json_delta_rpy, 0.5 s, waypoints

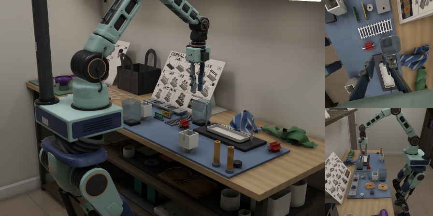R 567 -9 200, 0 0 -100, 100 1 0, 30. Base. Camera -706 -1271 669, 62 73 -30, 76 -64 1

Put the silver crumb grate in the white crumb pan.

{"arm": {"position": {"x": 4.0, "y": 88.7, "z": -20.3}, "rotation": {"roll": 0.2, "pitch": 0.0, "yaw": 0.0}}, "base": {"forward": 0.0, "left": -0.1, "turn_left": 0.0}}
